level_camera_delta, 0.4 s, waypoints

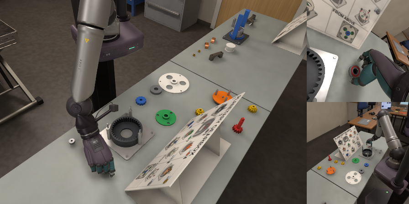R -118 711 381, 0 100 0, 56 0 -83, 41, tips 15 9 125, 15 85 125, 6 44 74, -10 40 66, -21 39 60. Base. Camera 1518, 5 71 70, 100 -7 0

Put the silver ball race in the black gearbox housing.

R500510499500500500499t500500500i500500500m500500500r500500500l500500500
